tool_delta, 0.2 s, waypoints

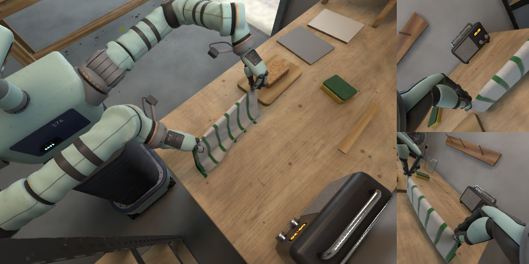R -47 508 211, 28 95 16, 89 -20 -40, 0, tips 13 33 105, 19 40 105, 5 40 105. L 129 508 402, 8 99 -9, -70 12 71, 0, tips 11 -33 106, 19 -40 105, 3 -41 106. Camera 628, -7 89 45, 100 8 0

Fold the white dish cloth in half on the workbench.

R499516486496505501500t502523490i497486494m499494497 L499485486501500500500t504472488i496515492m501508496
